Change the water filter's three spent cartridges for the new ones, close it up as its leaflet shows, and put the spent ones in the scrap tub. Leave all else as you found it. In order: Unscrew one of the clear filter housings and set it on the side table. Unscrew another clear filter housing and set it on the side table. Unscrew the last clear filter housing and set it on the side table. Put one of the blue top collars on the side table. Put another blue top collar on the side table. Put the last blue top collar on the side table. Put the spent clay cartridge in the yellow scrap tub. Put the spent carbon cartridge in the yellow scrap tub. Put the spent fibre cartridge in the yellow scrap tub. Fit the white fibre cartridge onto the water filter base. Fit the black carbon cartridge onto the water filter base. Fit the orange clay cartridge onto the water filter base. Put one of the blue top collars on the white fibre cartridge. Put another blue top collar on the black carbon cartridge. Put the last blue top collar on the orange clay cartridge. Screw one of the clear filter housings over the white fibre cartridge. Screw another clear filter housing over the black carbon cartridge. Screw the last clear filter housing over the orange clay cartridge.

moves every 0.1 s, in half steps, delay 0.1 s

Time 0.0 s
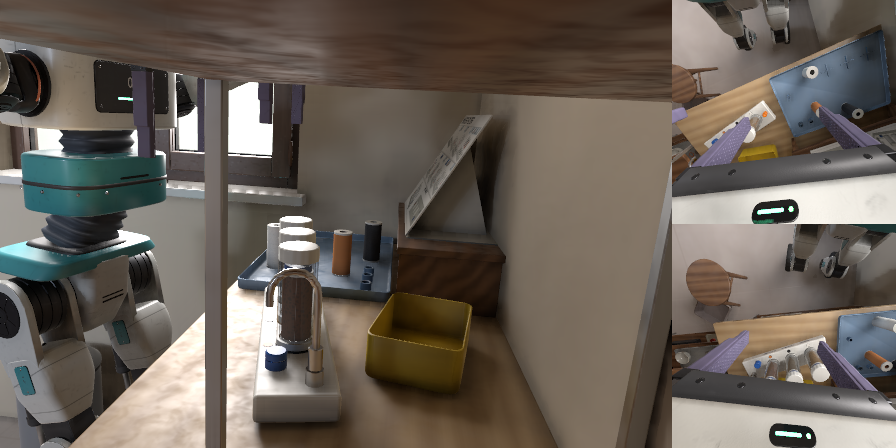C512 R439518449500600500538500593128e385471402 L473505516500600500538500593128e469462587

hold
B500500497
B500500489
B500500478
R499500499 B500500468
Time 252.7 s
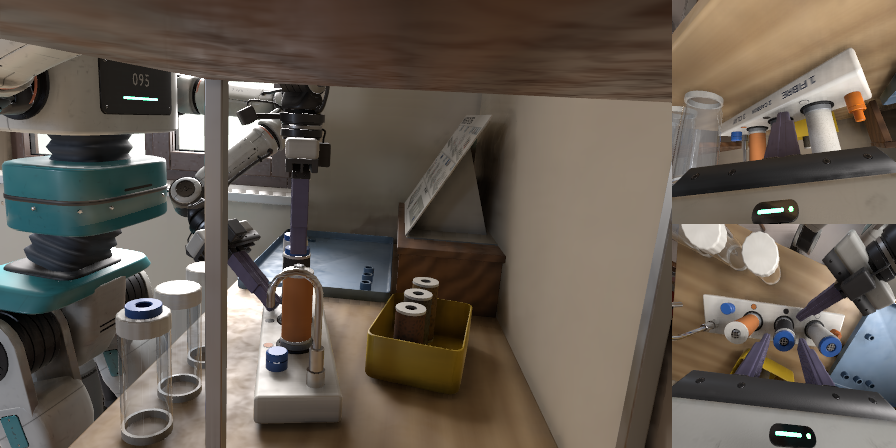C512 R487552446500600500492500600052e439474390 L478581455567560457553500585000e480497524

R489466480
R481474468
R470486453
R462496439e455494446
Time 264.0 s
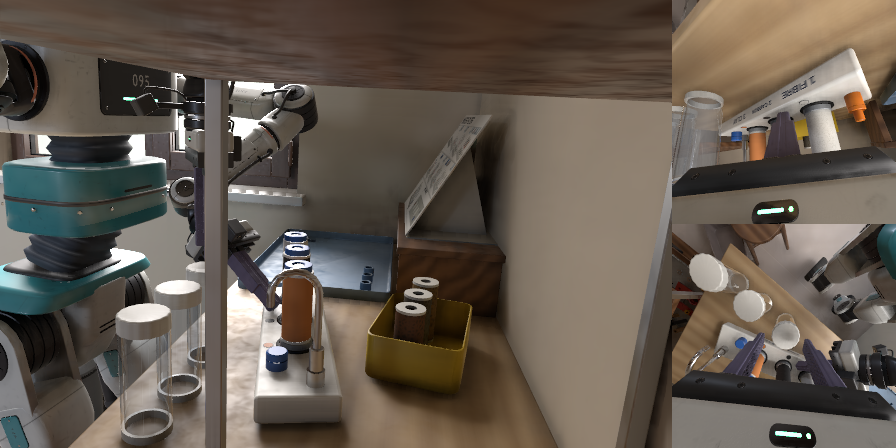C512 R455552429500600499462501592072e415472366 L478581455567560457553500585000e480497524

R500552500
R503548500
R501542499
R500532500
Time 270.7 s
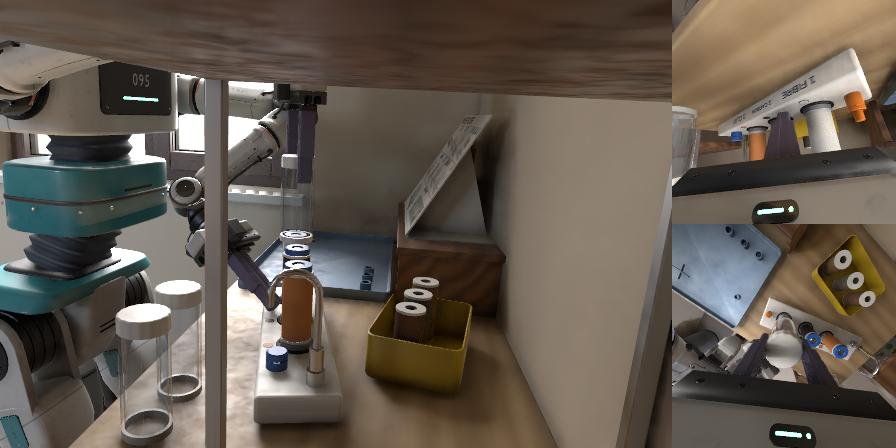C512 R485528469500600500534500406058e446475406 L478581455567560457553500585000e480497524

R500510500
hold
hold
hold
R500508500
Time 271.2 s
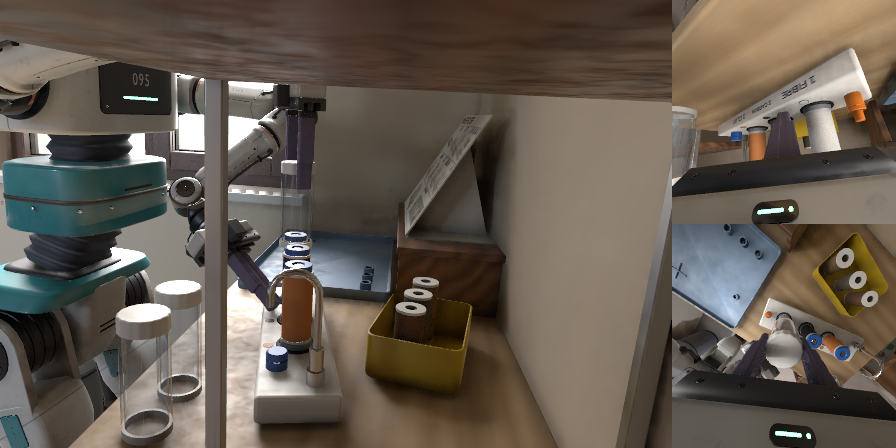C512 R485530469500600500534500406058e446475405 L478581455567560457553500585000e480497524

R500518500
R501530501
R503542500
R503552500
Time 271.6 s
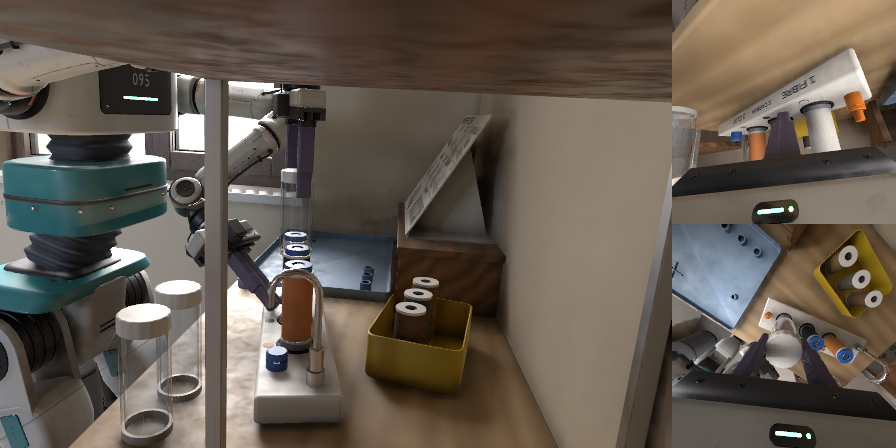C512 R485535469500600500534500406058e447477405 L478581455567560457553500585000e480497524

R503556500
R501556501
R500552500e500520494
R500538500
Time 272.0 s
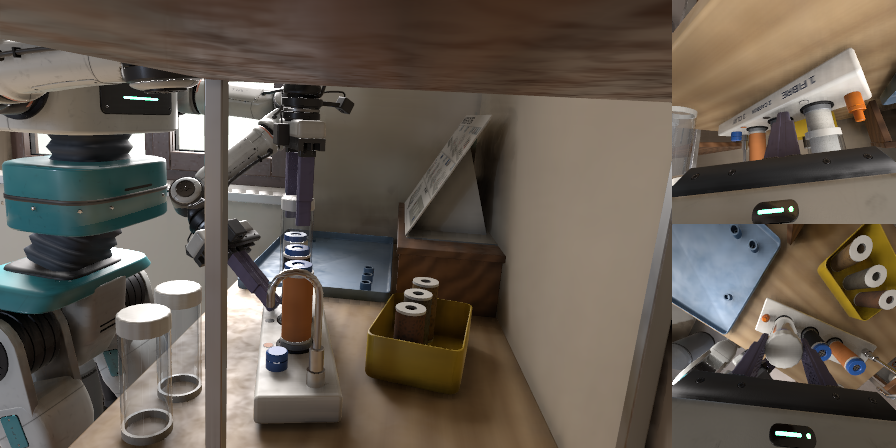C512 R486548469500600500534500406058e448484404 L478581455567560457553500585000e480497524

R499524499
R499516499
R501514499
R501512499
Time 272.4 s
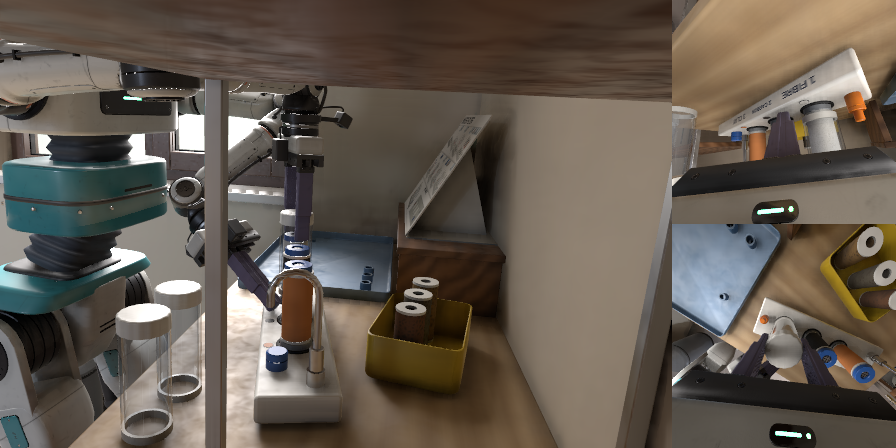C512 R485553469500600500534500406058e448486404 L478581455567560457553500585000e480497524

R500508500
R500504500
hold
hold
R501502499500514500500
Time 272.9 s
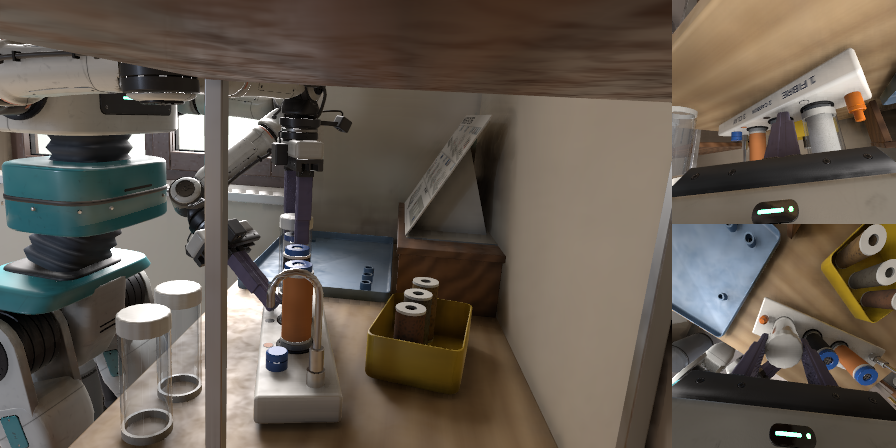C512 R485554469500600500534500406058e448487404 L478581455567560457553500585000e480497524

R501502499500530500500
R501502499500546500500
R501502499500560500500
R501502499500578500500e500494500
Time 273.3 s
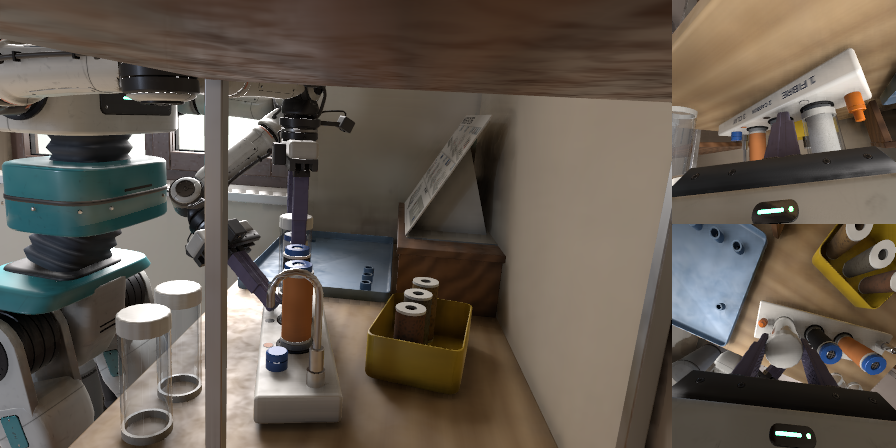C512 R485554469500600500514500401058e448487404 L478581455567560457553500585000e480497524

R501502499500590500500
R501502499500596500500
R501502499500598500500e500494503
R501502499500598500500
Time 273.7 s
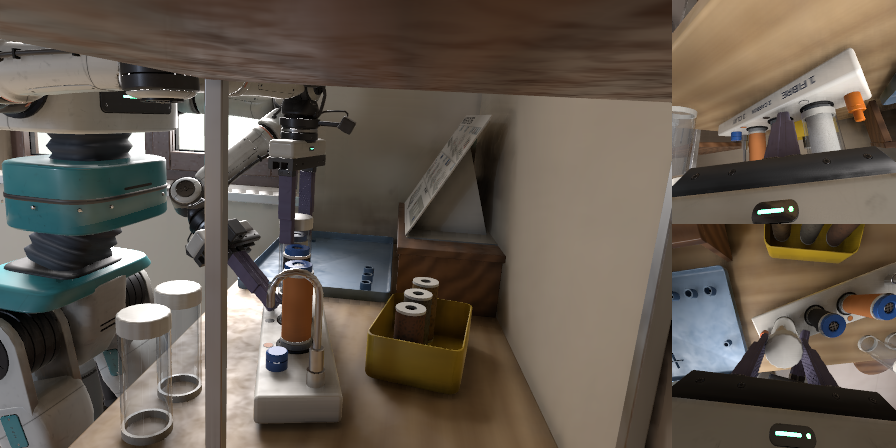C512 R485555469501600500451500413058e448487404 L478581455567560457553500585000e480497524

R501502499500598500500
R501502499500598500500e500494500
R501502499500598500500
R501504499500598500500
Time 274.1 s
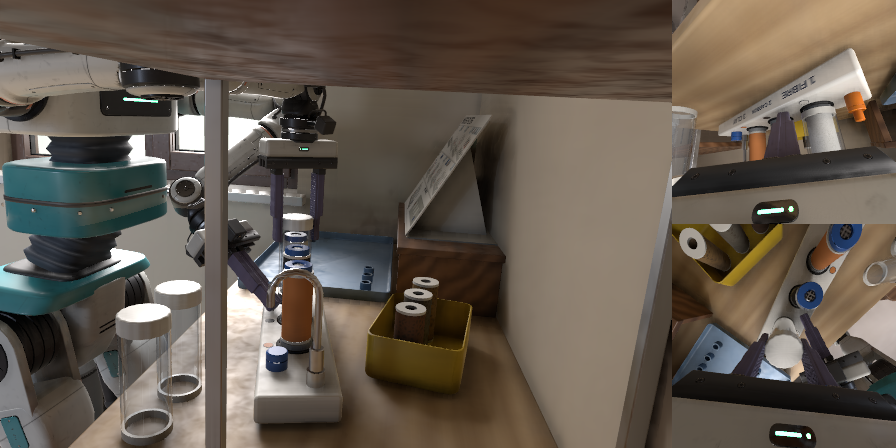C512 R485555469500600500405500468058e448485404 L478581455567561457553500585000e480497524

R501504499500598500500e499492499
R501504499500596500500
R501504499500596500500
R501504499500598500500e499494501
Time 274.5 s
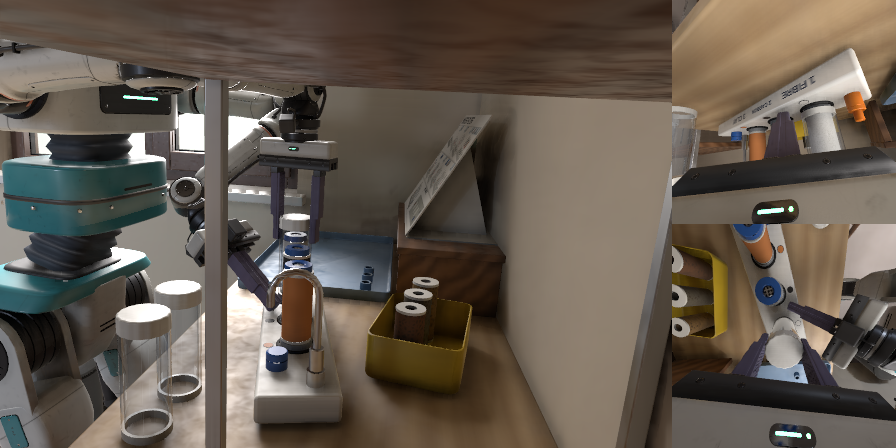C512 R485555469500600499408500540058e448484404 L478581455567560457553500585000e480497524

R501504499500598500500
R501504499500598500500
R501504499500598500500e500492500
R501504499500598500500
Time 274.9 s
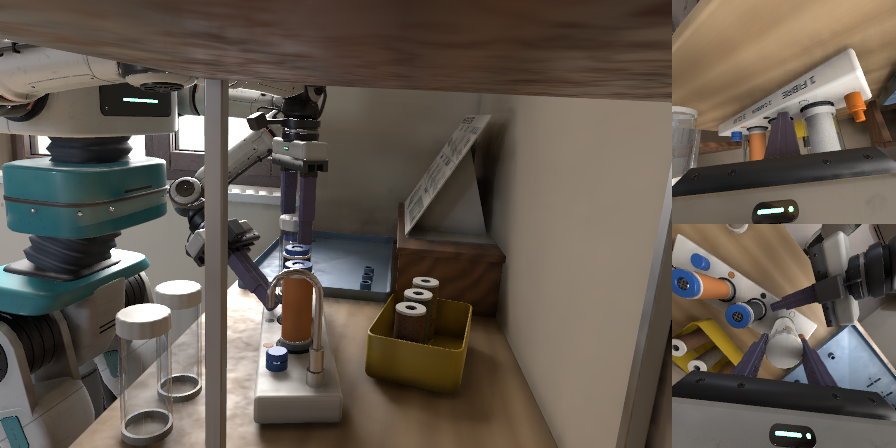C512 R485555469500600500460500592058e447483404 L478581455567560457553500585000e480497524

R501504499500598500500
R501504499500598500500e499492501
R501504499500596500500
R501504499500596500500
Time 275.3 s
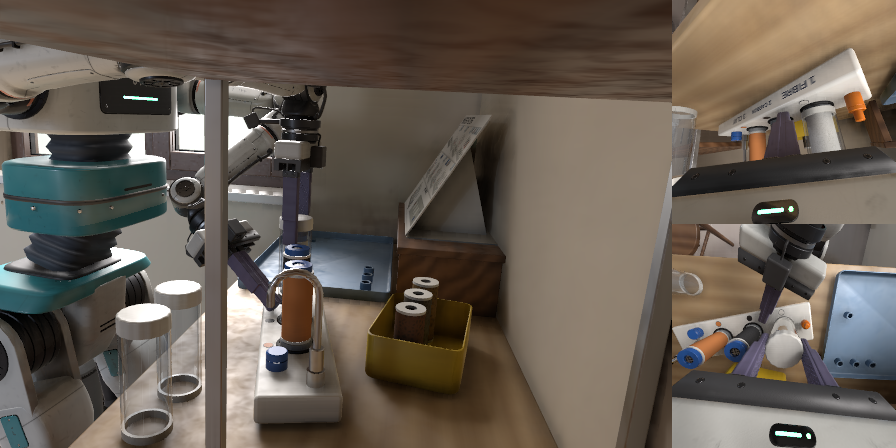C512 R485555469499600500532500595058e447481404 L478581455567560457553500585000e480497524

R501504499500598500500e499490501
R501504499500598500500
R501504499500596500500
R501504499500584500500
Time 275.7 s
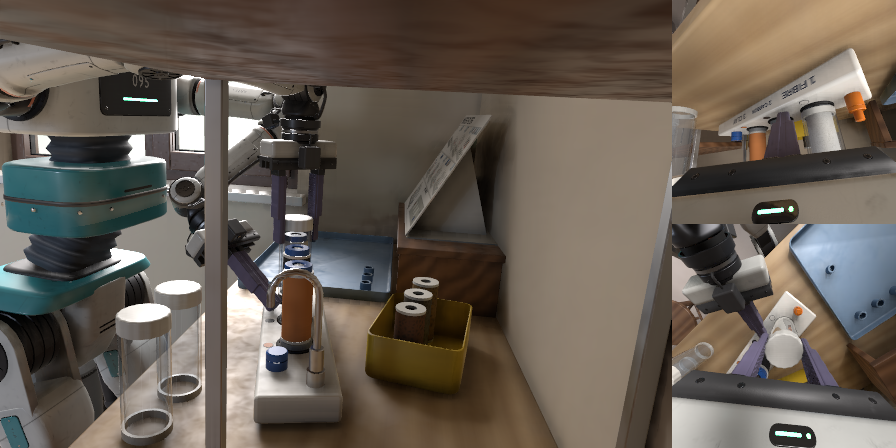C512 R485555469500600500587500548058e447479405 L478581455567560457553500585000e480497524

R501504499500570500500e500488503
R501504499500552500500
R501504499500536500500
R501504499500520500500
